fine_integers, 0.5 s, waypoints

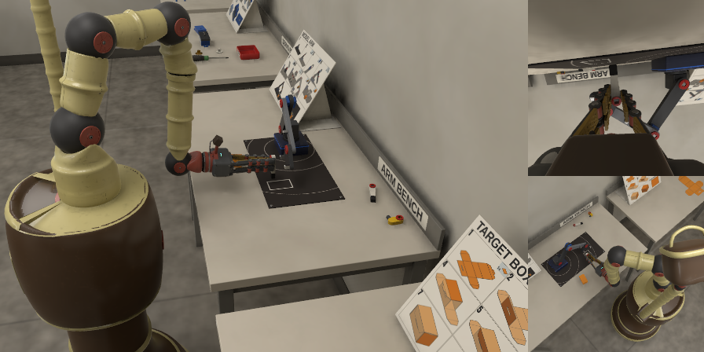R 548 169 75, 99 1 -12, 0 100 7, 19. Base. Camera 249 -1201 901, 17 83 -53, 98 -21 0
54765,16949,7493,497,16910,602,1921,0,0,0

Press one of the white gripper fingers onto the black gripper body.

55253,16917,7446,364,16869,592,61,8,-7,1
